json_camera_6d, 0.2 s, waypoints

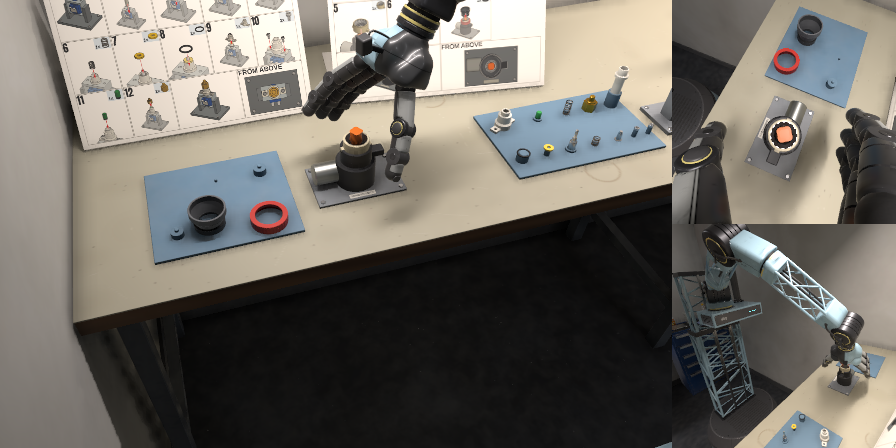R 35 -140 954, -44 80 41, -60 -60 53, 152, tips 0 -91 176, 30 90 178, 0 90 178, -30 90 178. Base. Camera 693, 0 -69 -73
{"arm": {"position": [0.035, -0.140, 0.954], "rotation": [-0.669, 0.008, -0.744, -0.598, -0.599, 0.532], "gripper": 0.152, "thumb": [0.000, -0.091, 0.176], "index": [0.030, 0.090, 0.178], "middle": [0.000, 0.090, 0.178], "ring": [-0.030, 0.090, 0.178]}, "base": [0.000, 0.000, 0.000]}

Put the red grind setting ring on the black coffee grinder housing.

{"arm": {"position": [0.025, -0.138, 0.947], "rotation": [-0.618, 0.082, -0.782, -0.686, -0.543, 0.485], "gripper": 0.145, "thumb": [0.000, -0.084, 0.176], "index": [0.030, 0.081, 0.178], "middle": [0.000, 0.082, 0.178], "ring": [-0.030, 0.082, 0.178]}, "base": [0.000, 0.000, 0.000]}
